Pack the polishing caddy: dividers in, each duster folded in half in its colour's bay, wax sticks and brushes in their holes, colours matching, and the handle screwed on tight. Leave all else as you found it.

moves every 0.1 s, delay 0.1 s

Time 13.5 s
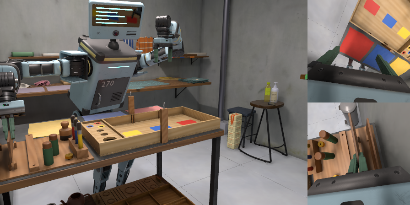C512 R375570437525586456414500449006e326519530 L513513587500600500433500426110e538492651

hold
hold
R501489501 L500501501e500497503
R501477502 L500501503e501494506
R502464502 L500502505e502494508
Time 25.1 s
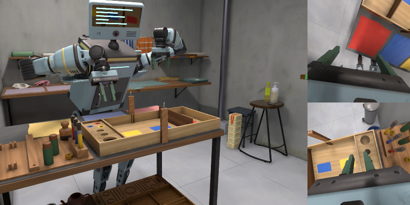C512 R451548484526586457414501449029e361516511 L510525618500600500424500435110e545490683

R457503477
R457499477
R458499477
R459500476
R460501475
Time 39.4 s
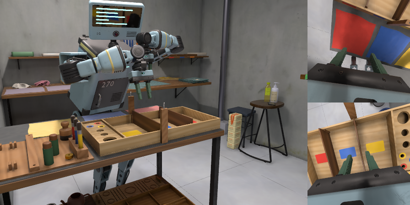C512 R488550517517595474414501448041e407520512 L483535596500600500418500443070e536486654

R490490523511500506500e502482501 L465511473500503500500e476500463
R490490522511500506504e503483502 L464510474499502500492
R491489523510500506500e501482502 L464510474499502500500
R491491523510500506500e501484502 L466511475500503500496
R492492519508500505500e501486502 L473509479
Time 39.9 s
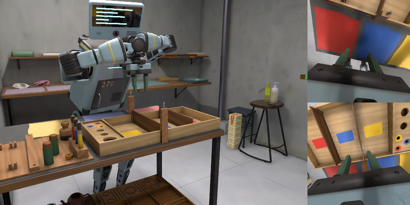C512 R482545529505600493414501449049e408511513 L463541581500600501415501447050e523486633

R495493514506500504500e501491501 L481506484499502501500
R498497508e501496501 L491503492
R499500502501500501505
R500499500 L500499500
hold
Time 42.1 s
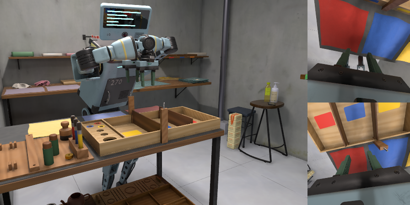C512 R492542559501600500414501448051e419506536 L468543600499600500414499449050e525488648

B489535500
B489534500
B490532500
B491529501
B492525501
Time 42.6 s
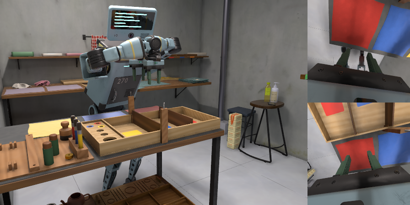C512 R500542577501600500414501448051e427506554 L476543618499600500414499449050e534488667

B494521500
B495517500
B496512500
B498506500
hold
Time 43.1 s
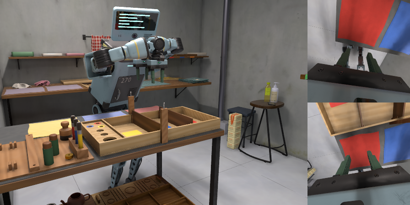C512 R504542587501600500414501448051e432506565 L480543627499600500414499449050e539488677

hold
hold
hold
hold
hold
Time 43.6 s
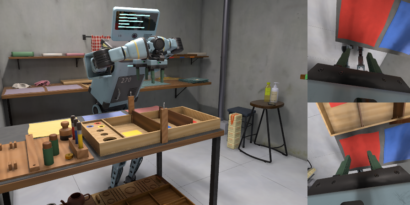C512 R504542586501600500414501448051e432506565 L480543627499600500414499449050e539488678

hold
R500509499500500500503 L500509500500500500503
R500519499 L501520500
R500531499500501500500 L502531499500501500497
R501539498500501500493 L502539499500501500493
R500543498500501501500 L502543499500501500500
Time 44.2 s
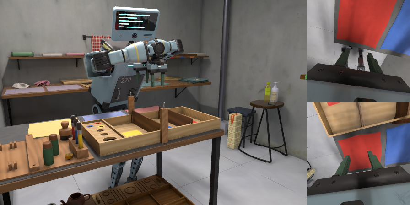C512 R504550586501600500414501449054e431510564 L481551627500600500414500449053e540492677

R500542499 L502543499500501500492e501519494
R500541499500501500500 L502542499500501500500
R500542499500502500500 L501542500500501500500
R500543500 L501541501500501500500
R500541501500501500503e499516501 L501538501
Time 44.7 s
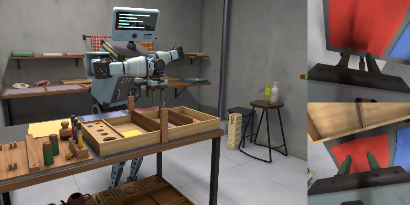C512 R504574585500600500413500451047e431522563 L482574626499600501413500451045e541504673

R500533500 L500531501
R501524500499500499495 L500524501500500500503
R501513500 L500513500
R500504500
L500500500499500500496
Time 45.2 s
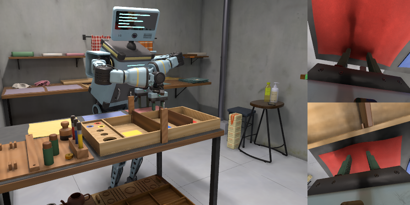C512 R505590585500600499413500451044e431529564 L482590627500600501413500451048e540512671

hold
hold
hold
R501500500
R501501499 L500501500
R501503500 L500503499
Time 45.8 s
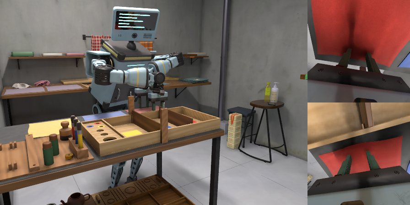C512 R505590585500600499413500451044e431529564 L482590627500600500413500451044e541512672

R500504500 L500505499
R500504500 L500505500
R500504500 L500504501
R500503500 L500504501
R500502500
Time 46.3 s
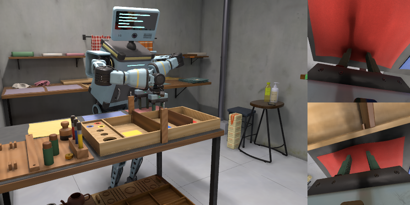C512 R505591585500600499413500451044e431530564 L482592627500600500413500451044e540513671

L500503501
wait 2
R500502500500500500490 L500503501501500500490
R500502500500500500490 L500503501501500500490
R500502500501500500490 L500503501500500500490
R500502500501500501490 L500503500500500500490
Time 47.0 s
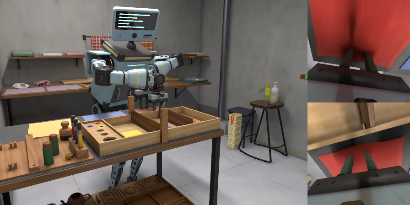C512 R505592585501600499413500451028e431530564 L482592627500600500413500451034e540513671

R500502500500500501490 L500503500501500500490
R500502500500500500490 L500503500501500500490
R500502499500500500491 L500503501500500500490
R500502499500500500492 L500503501500500500492
L501503501501500500493
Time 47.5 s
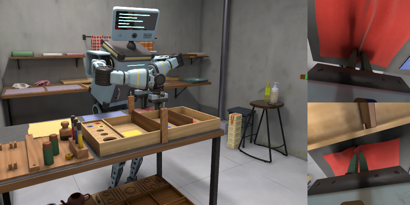C512 R505591585500600500413500451007e431530564 L482592627500600500413500451008e540513671

R499502499500500500495
L500503500500500500495
hold
hold
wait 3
R500496499 L501497500
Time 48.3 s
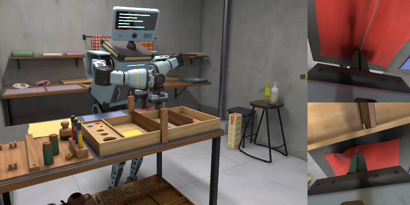C512 R505591585501600500413500451003e431530564 L482592627500600500413500451003e540513671

R500489499 L501489500
R500480500 L500480500
R499473501 L499474500
R499471500 L499471500
R499471499 L499471500
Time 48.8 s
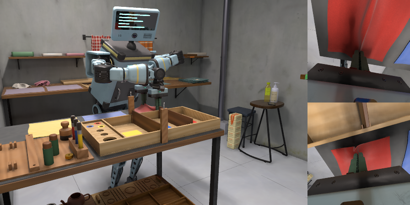C512 R505582585500600500413500451003e431526564 L482582627500600500413500451003e541509672

R500472500e500493499 L499471499e499482503
R501472500e502484500 L499471499e498481503
R500471500 L500470500
R500469499 L500469500
R500473500 L501471500
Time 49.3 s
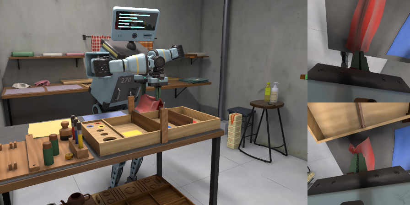C512 R505566585500600500413500451003e431518564 L482566626500600500413500451003e541500674

R501472500 L501471499
R501471501 L500471499
R501470501 L500472500
R500471500 L500472500
R500472499 L500473500
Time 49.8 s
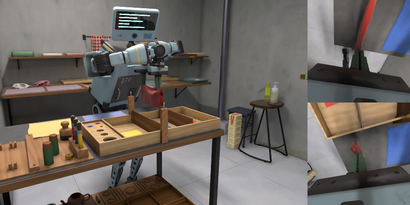C512 R505550585500600500413500451003e432511564 L482550626500600500413500451003e540493676

R500477500e500481503 L500478500e498493502
R499484500e498479503 L500485500e497490503
R499492500 L501492500
R500497500
L500500500
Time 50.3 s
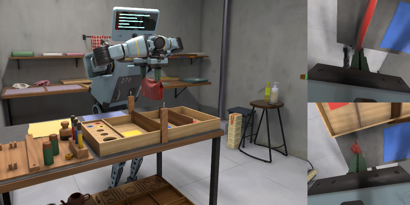C512 R505541585500600500413500451003e432503566 L482541626500600500413500451003e539487678

hold
hold
hold
hold
hold
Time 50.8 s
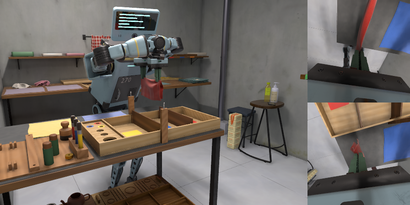C512 R505541585500600500413500451003e432503566 L482541626500600500413500451003e539487678

hold
hold
hold
hold
B502500500
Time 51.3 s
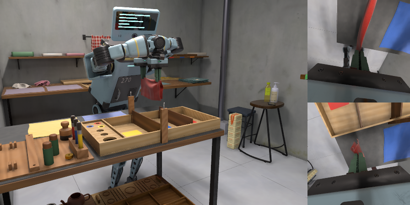C512 R505541585500600500413500451003e432503566 L482541626500600500413500451003e539487678

B504500501
B505500501
B506500501
B507500501
B508500502
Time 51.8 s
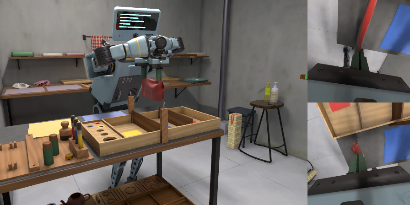C512 R507541584500600500413500451003e434503564 L484541625500600500413500451003e541487677

B509500502
B509500502
B510500502
B510500502
B510500502
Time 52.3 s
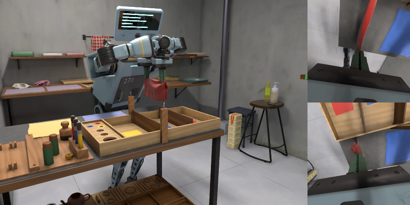C512 R512541581500600500413500450003e439503561 L488541622500600500413500450003e544487675

B510500502
B510500502
B509500502
B508500502
B508500501
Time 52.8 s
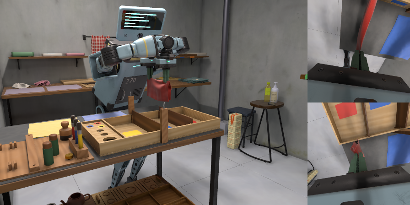C512 R517541578500600500414500450003e444503557 L493541619500600500414500450003e549487672

B507500501
B505500501
B504500501
R499500501
hold
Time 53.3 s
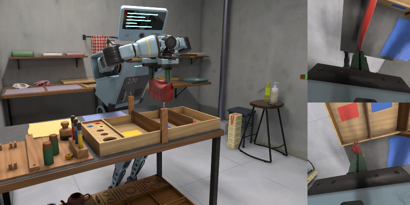C512 R519541576500600500414500449003e447503555 L495541617500600500414500449003e551487670

hold
hold
hold
hold
hold
hold
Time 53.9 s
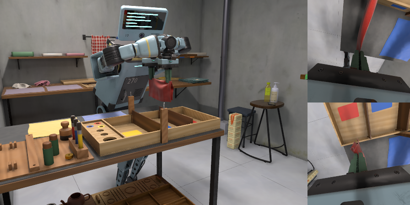C512 R519541576500600500414500449003e447503555 L495541617500600500414500450003e551487670

hold
hold
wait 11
B500499501
B499493504
B497485509
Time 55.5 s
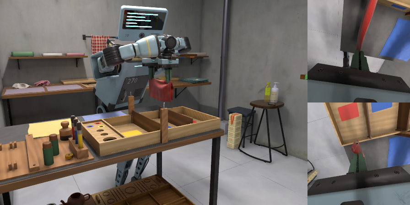C512 R519541576500600500414500449003e447503555 L495541617500600500414500449003e551487670

B496478514
B495473517
B494471518
B495472517
B496476515
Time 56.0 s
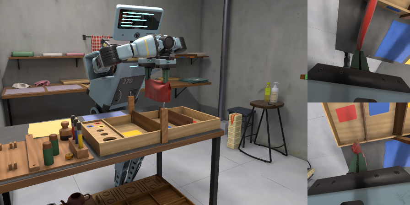C512 R515541572500600500417500444003e445503547 L489541611500600500417500445003e543487668

B497482511
B498490506
B499496503
B501493507
B502485514
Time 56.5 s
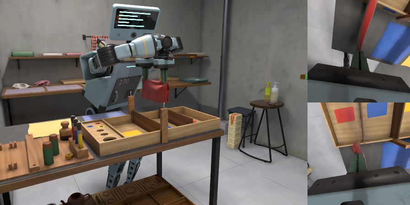C512 R513541570500600500419500442003e443503542 L486541608500600500419500442003e537487665

B503477520
B504472524
B505469526
B504470526
B503474523
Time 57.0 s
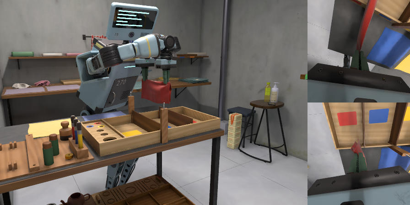C512 R516541564500600500424500435003e448503532 L486541600500600500424500435003e532487662

B503479518
B502487512
hold
hold
hold
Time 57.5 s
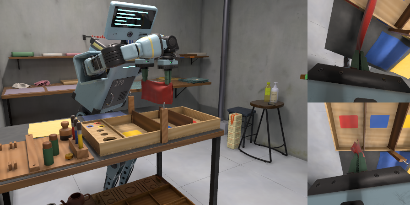C512 R518541561500600500427500431003e452503524 L486541595500600500427500432003e529487660

hold
hold
hold
hold
hold
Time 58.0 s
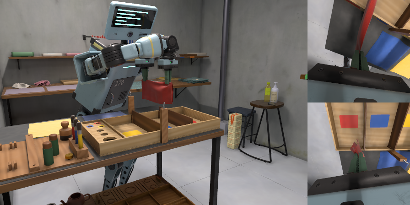C512 R518541562500600500427500432003e452503525 L486541596500600500427500432003e529487660

hold
hold
hold
hold
hold
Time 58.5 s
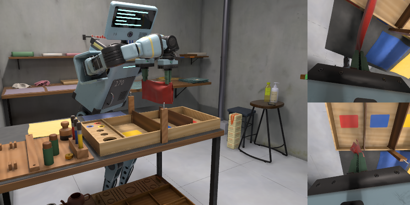C512 R518541562500600500427500432003e452503525 L486541596500600500427500432003e529487660

hold
hold
hold
hold
hold
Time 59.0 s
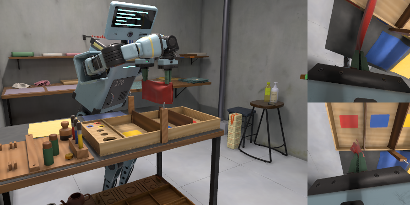C512 R518541562500600500427500432003e452503525 L486541596500600500427500432003e529487660

hold
hold
hold
hold
hold
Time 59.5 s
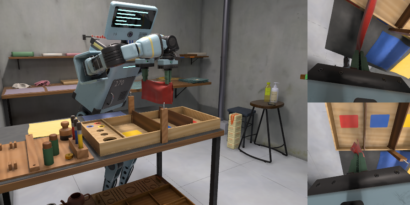C512 R518541562500600500427500432003e452503525 L486541596500600500427500432003e529487660

hold
hold
hold
hold
R505500496499501499500 L507500497499500500500
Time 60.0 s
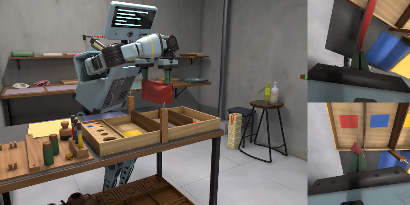C512 R518541562500600500427500432003e452503525 L486541596500600500427500432003e529487660

R512501492498501499500 L514500494498501499500
R519501488497502498500 L522501491498503498500
R523500485496503497500 L528501488497503498500
R525500483495504497500 L530500487497503498500
R525500483495503497500 L530500487497504498500
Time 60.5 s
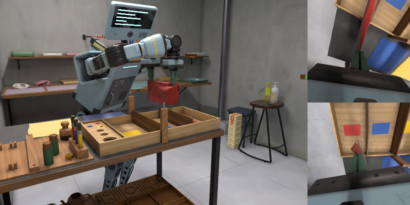C512 R527541556503600495424499435003e456503527 L497541591502600496424499435003e531489661

R524500483495503497500 L531500487496504497500
R524501482495504496500 L531500487496503497500
R525501483495504496500 L530501486497503498500e502502502
R526500483495504496500 L529502486497503498500
R526500483495503497500 L529500486497504497500
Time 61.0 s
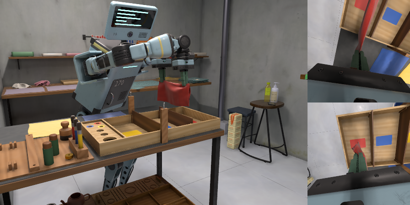C512 R541541546509599486420498441003e463502533 L514541584505599490420499440003e533492663

R526501484496503497500 L530500486496504497500
R526502484496504496500 L530500486496503497500
R525501484495504496500 L531500487497503497500
R526501484495503496500 L530502487497504497500
R526503484495503496500 L529505488497504497500
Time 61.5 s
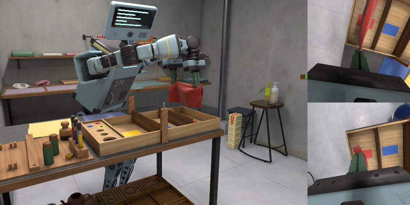C512 R555542538513597477416499446003e471502541 L530542577510598484416499446003e534495662

R523512489495503496500 L525513492497502497500
R520519494495502496500 L520520497497501498500
R515520497496501497500 L515520499497500498500
R509515499497500498500 L510516500498500499500
R504508500 L504508500
